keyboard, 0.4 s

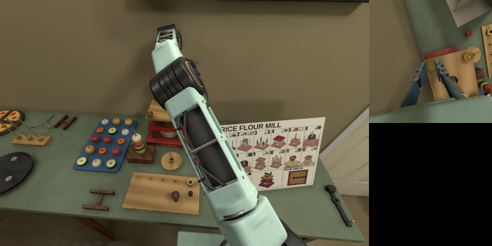R -3 494 646, 20 98 -2, -10 0 -99, 25. Base. Head 4 46. Camera 708, 0 72 69, 100 0 0

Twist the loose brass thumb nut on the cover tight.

> w1 q10 z15
